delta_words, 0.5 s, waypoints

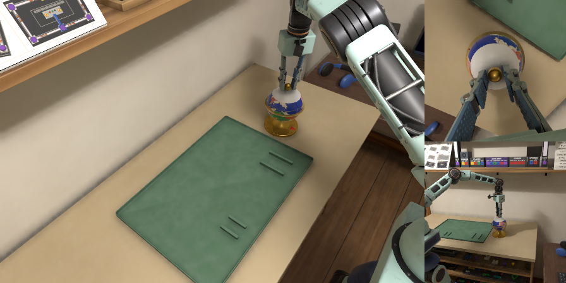R 243 595 851, 0 100 0, -99 0 -13, 29. Base. Camera 791, -2 72 70, 100 3 0

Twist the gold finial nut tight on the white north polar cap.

R right 0 ccw 11 open 7 B500500500
